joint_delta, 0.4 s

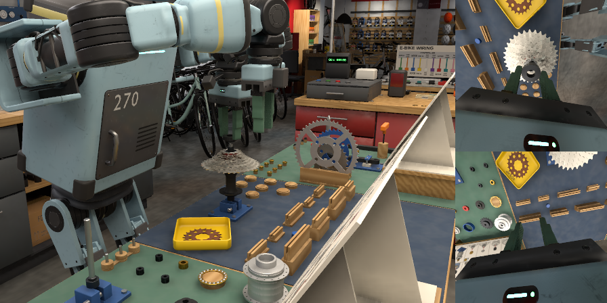R joints 115 26 -91 88 -79 95 -117, 498 -116 273, 0 0 -100, 0 100 0, 35. L joints 114 19 -94 114 99 -85 162, 352 26 212, 0 0 -100, -93 38 0, 37. Torso joints 493. Camera 833 -931 451, -44 86 -26, 89 45 0

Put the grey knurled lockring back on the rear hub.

R500500500500500500500510 L496502497501495502499463
